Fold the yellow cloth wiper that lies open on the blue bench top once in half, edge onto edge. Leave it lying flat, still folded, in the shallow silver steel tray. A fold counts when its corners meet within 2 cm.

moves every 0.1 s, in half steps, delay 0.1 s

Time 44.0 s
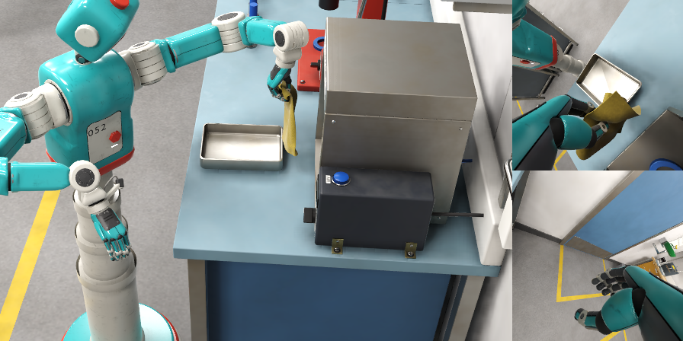C542 R441809531500600500566500425033t510509582i514552583m503553583r492553580l482555572e375766540 L530790638550587499587450499000t511469580i515462583m503463582r492468581l482467572e493768668

hold
hold
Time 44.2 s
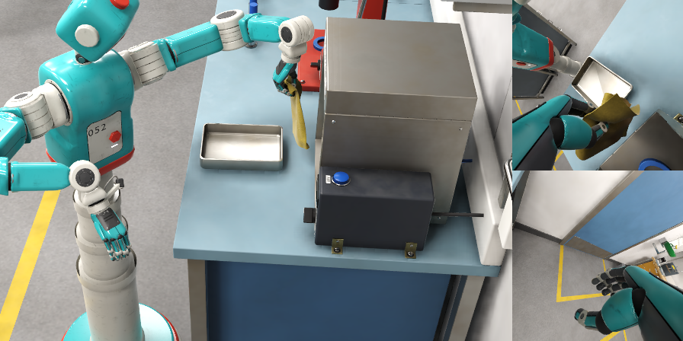C542 R441809531500600500566500425033t510509582i514552583m503553583r492553580l482555572e375766540 L532790641550587499587450499000t511469580i515462583m503463582r492468581l482467572e493767669

hold
hold
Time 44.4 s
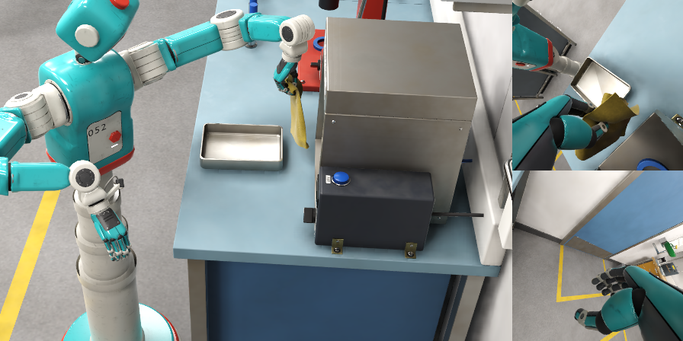C542 R441809531500600500566500425033t510509582i514552583m503553583r492553580l481555572e375766540 L532790641550587499587450499000t511469580i515462583m503463582r492468581l482467572e493767669

hold
L495498498
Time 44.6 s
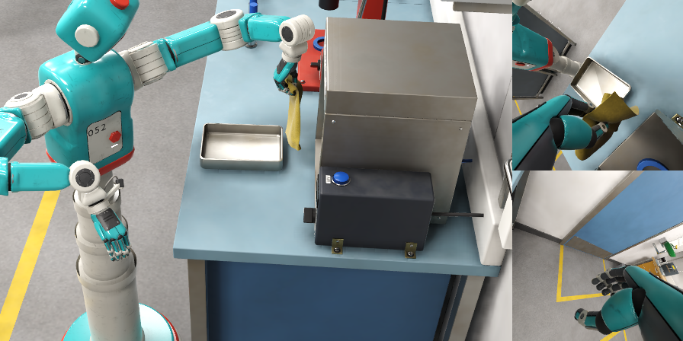C542 R441809531500600500566500425033t510509582i514552583m503553583r492553580l482555572e375766540 L531789641550587499587450499000t511469580i515462583m503463582r492468581l482467572e493767669

L494498497
hold
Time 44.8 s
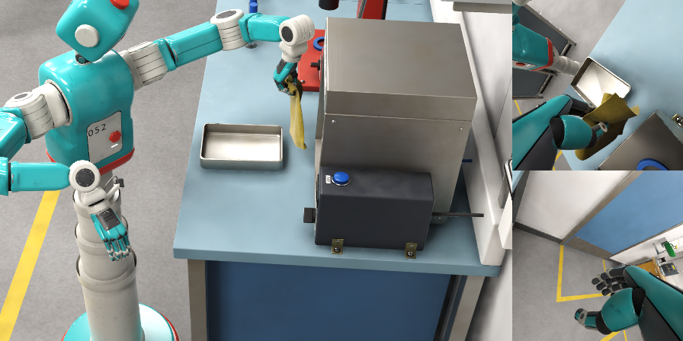C542 R441809531500600500566500425033t510509582i514552583m503553583r492553580l481555572e375766540 L531789641550587499587450499000t511469580i515462583m503463582r492468581l482467572e493767669

hold
hold
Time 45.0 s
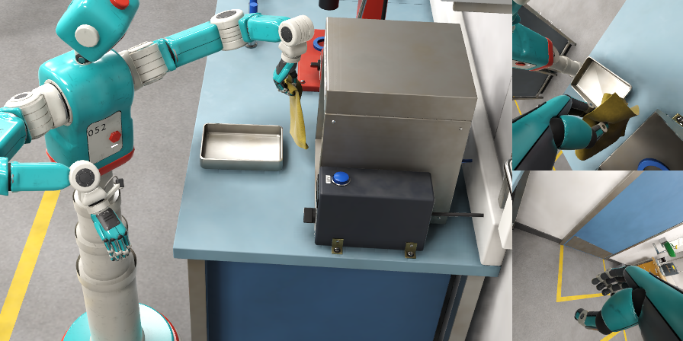C542 R441809531500600500566500425033t510509582i514552583m503553583r492553580l482555572e375766540 L531789641550587499587450499000t510469580i515462583m503463582r492468581l482467572e493767669

hold
hold
